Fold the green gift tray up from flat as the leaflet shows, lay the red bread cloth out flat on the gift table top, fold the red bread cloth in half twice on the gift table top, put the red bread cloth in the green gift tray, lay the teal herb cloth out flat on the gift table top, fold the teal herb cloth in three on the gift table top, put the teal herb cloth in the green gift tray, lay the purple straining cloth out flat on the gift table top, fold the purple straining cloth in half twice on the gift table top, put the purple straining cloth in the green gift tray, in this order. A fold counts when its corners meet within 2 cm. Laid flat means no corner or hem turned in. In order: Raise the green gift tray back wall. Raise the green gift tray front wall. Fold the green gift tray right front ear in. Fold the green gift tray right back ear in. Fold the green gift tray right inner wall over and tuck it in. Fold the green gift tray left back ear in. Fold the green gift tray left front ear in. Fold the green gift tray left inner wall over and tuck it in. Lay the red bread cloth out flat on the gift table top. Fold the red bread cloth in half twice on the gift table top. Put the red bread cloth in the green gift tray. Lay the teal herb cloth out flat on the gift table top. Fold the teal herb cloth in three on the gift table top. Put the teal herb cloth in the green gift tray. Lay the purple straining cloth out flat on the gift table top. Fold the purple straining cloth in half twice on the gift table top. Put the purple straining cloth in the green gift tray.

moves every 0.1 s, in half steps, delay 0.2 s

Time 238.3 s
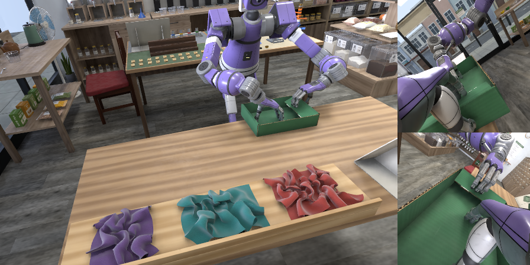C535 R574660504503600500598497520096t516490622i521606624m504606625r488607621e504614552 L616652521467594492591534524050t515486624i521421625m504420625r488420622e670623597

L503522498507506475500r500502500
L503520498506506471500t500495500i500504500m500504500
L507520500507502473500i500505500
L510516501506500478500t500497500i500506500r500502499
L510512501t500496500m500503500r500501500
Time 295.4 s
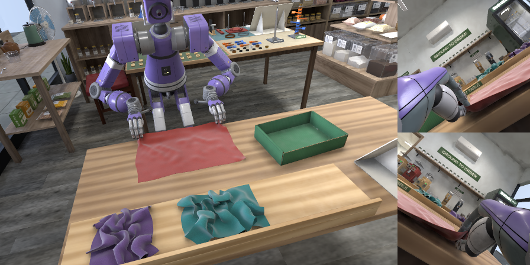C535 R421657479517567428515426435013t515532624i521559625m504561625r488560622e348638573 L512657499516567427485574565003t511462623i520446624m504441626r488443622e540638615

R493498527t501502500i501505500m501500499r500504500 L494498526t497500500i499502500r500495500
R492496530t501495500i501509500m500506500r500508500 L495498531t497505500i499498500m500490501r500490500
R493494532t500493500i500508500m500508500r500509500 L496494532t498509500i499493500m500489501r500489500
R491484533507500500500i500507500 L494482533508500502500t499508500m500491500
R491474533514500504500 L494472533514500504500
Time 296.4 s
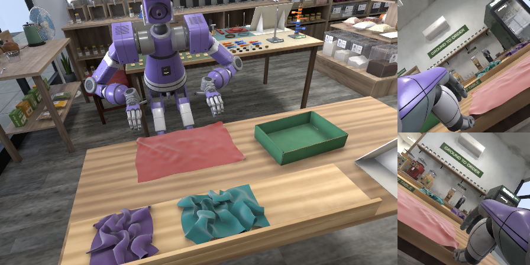C535 R418652491516572432516431430040t514520624i521574625m504575625r488575622e341632579 L510652511516572432484570570039t515480625i521426626m504426625r488425622e544632622

R512488472508500502500e505506456 L507490473509500504500
R521480449518500503500t501501500m501500500e513510419 L511480447516500504500m500501500r500501500
R528476436522500506500i500499500m500499500e523512404 L514476432521500504500
R531474437522500506500t501500500i499500500m500501500e532510403 L514474432523500503500t500499500i500501499
R531472437521500504500t500504500i500498500m500499500e538506405 L512472433522500506500
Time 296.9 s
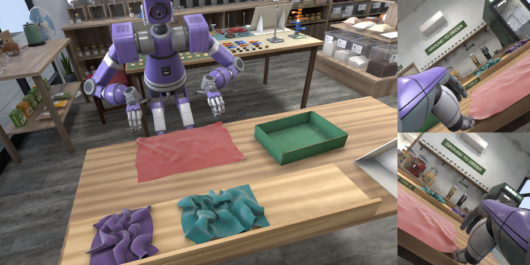C535 R420651487515575435516434427040t514519624i521574625m504574625r488575622e342633570 L511651508514575435483566573040t515480625i521426626m504426625r488425622e547633615

R528476436521500504500t500501500r500499500 L512474433522500506500i500501500r500501500
R529488433524500505500t500504500i500497500 L509488428522500506500t500499500m500501500
R530500428524500505500t500500501i500499500m500498500r500498500 L505500424522500506500t500499500i500501500r500501500
R531506425524498505500t500503500i500498500m500499500 L504506422522500506500t500495499i500502499r500501500e487494408
R529506426521498504500t499500500i500499500m500498500r500498500 L505506421522502506500t500498500i500502500m500502500r500501500
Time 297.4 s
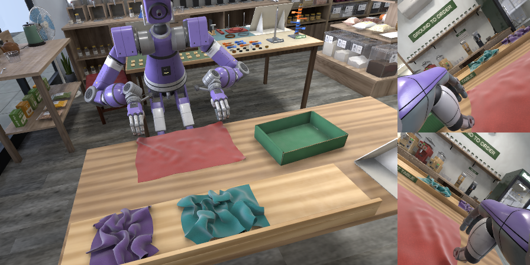C535 R427645470511587451519450415036t515522624i521572625m504573625r488574622e353635545 L515645490511587452481550585038t515480625i521427625m504427625r488427622e549632590

R530506428521500504500 L507508420522500506500t500496499i500503500m500501500r500501500
R529508430523500503500 L506508423522500506500t500500501i500501500m500501500r500502500
R527508427524500505500 L506506423521500504500t500497500i500501500r500501500
R527508427521500504500r500499500e562466439 L504508422521500504500t500493499i500503500m500502500r500501500
R528520436519500505500t501505499i500498500m500499500e557468451 L502522430521500504500t500501500i500500501
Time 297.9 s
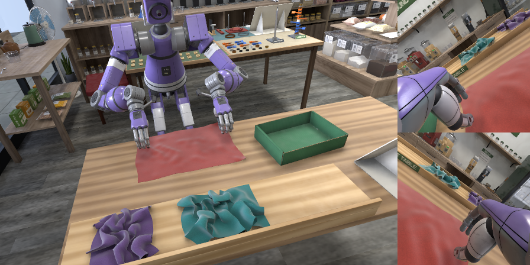C535 R435647451506596471521471407033t515523624i521571625m504571625r488571622e369632526 L516647469506596471479529593031t515476624i521430625m504429625r488428622e543630566

R526534444516500504500t500501500i500499500r500499500 L501534437519500505500t500502500r500501500
R527540446516502504500t501504500i500498500 L500540440516500504500i500499500
R526538448515502503500t500499500i500500501m500499500 L501538444515500503500
R515530466510500501500t500499500i500500501 L502532462510500501500
R506526483504500500500i500501500 L502526483
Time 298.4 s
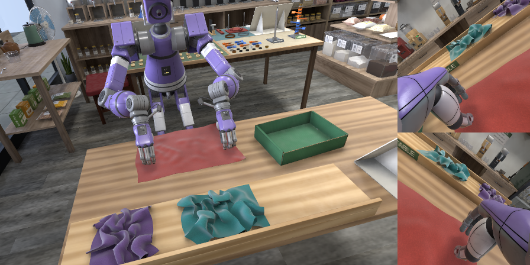C535 R443654433501600493522492403029t515525624i521569625m504570625r488570622e386624513 L516654449501600493478508597030t515475624i521431626m504430625r488430621e533623547

R500522493i500500499 L502522496500498500500
R500518496501500502500 L502518496
R500512491 L504512491502500499500
R504504486 L504506486
R503504485 L505506485500500500500
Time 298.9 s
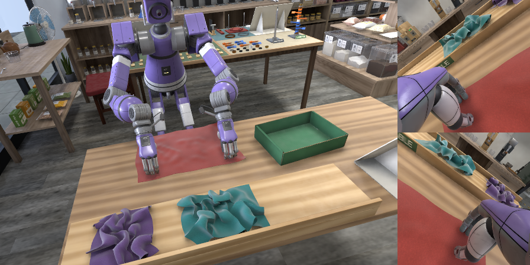C535 R445660428500600499522498403030t515525624i521569625m504569625r488570622e393622511 L516660444500600498478502597030t515476624i521431625m504431625r488430621e527621542

R502504483 L507506484t500498500
R502504483r500498500 L507506484
R501500486t501505499i500498500m500499500r500494500 L505502485t500497500
R496484493497502499500t501510498i500496499m500498499r500495500 L504486495497500499500
R494464501492502498500t501511498i500495499m500497499 L504468507495500499500
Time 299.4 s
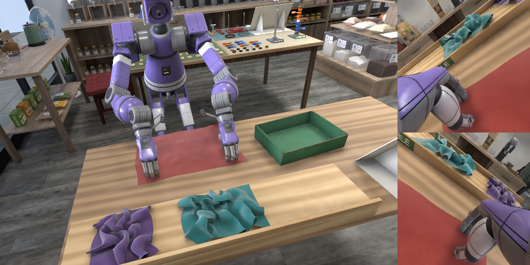C535 R446660424500600499522499403031t515524624i521569625m504569625r488570622e396620509 L517660440500600498478502598032t515478624i521431625m504431625r488430621e525619538

R493454508492500498500t499496501i500502500m500501500r500504500 L502454512492500498500
R492454514492500498500m500502501 L502452515492500498500t500501500
R481460536489500497500i500504501 L501458538487500498500
R472464560485500497500 L500464564485500497500e555528563
R468466573482500497500 L497468580484500496500e557528571
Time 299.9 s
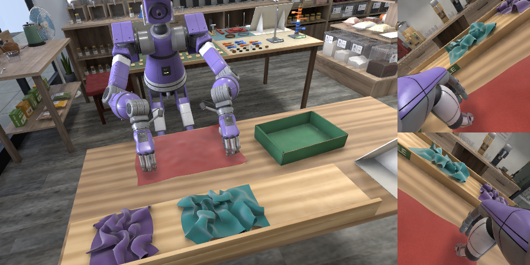C535 R445653424501600494522494403023t515530623i521567625m504568624r488567622e392620509 L518653441502600494478506597029t515475624i521431625m504431625r488430621e529619540

R469468571484500496500e428524539 L496470578484500496500e548522567
R481482543 L497482548490500499500
hold
R500502500
R501500497500500500500
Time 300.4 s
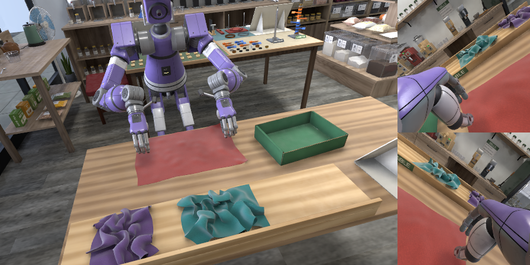C535 R438643440505598479521479405030t514524624i521570625m504569625r488570622e375627518 L518643458505598479479522595030t515476624i521431625m504431625r488430621e541625556

R500500500
hold
hold
R500500500
R492500518497500499500t501499500i500501500m500501500r500501500 L499502519497500499500t500501500i500499500m500499500r500499500
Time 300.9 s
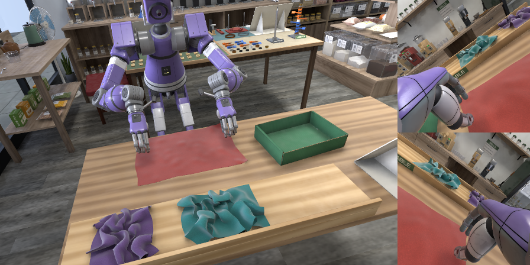C535 R438643440505598480521479405030t514524624i521570625m504569625r488570622e375627518 L518644458505598480479521595030t515476624i521431625m504431625r488430621e541625556

R479502549490500499500 L497502552490500499500
R470504572485500497500t500498500i500502500m500502500r500502500 L497504580486500496500t500502500i500498500m500498500r500498500
R468504581485500497500i500501500 L495504588486500496500
R467504579486500496500t500498500i500502500m500502500r500502500 L494504586485500497500t500502500i500498500m500498500r500498500
R467506579486500496500i500501500e434506565 L493506585485500497500e529504587
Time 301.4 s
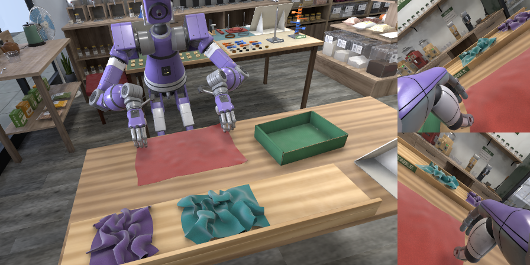C535 R433644450506596472521471407033t515523624i521571625m504571625r488571622e368630525 L518644469506596472479528594033t515477624i521429625m504429625r488428622e545628566

R468510573486500496500t500498500i500501500r500502500 L494508577486500496500t500502500i500498500e525500580
R474516563487500498500t500499500i500501500m500501500 L493514568488500495500i500499500m500499500e516500572
R481520555489500497500t500499500m500501500 L494520559489500497500i500499500m500499500r500499500e511500567
R483520551489500497500t500499500i500501500m500501500 L494520554487500498500e508498567
R482520549487500498500t500498500i500501500m500502500r500501500 L494520554489500497500t500501500i500499500m500499500r500498500
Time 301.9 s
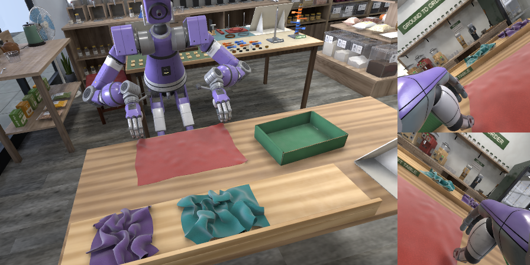C535 R426646468509592461520460411037t515521624i521572625m504572625r488573622e352633542 L516646488509592461480540589037t515479624i521427625m504427625r488427622e551630587

R481520552487500498500i500501500m500501500 L493522557489500497500i500499500m500499500r500499500
R485516543490500499500t500499500 L494516542492500498500
R493508520 L496508521
hold
hold
